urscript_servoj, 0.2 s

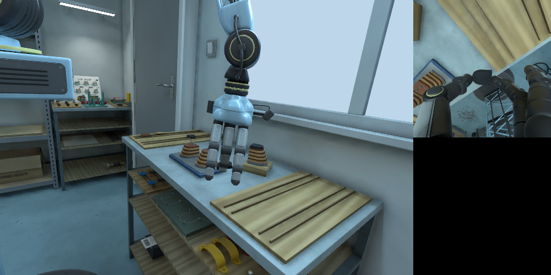R joints 16 38 -13 126 23 23 84, 500 -220 105, -6 4 -100, -66 -75 0, 38, tips 0 -33 176, 30 97 176, 0 29 178, -30 95 177. Torso joints 556. Base. Camera 134 -631 307, 57 78 -25, 81 -58 7
servoj([0.2808, 0.6580, -0.2212, 2.1992, 0.3986, 0.3942, 1.4607])
rq_move(191)
set_thumb([0.000, -0.033, 0.176])
set_index([0.030, 0.097, 0.176])
set_middle([0.000, 0.029, 0.178])
set_ring([-0.030, 0.095, 0.177])
set_torso([0.556])
set_base([0.000, 0.000, 0.0000])

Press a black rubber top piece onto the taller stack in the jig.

servoj([0.2694, 0.6483, -0.2066, 2.1913, 0.3372, 0.4196, 1.3858])
rq_move(215)
set_thumb([0.000, -0.026, 0.174])
set_middle([0.000, 0.017, 0.175])
set_ring([-0.030, 0.094, 0.177])
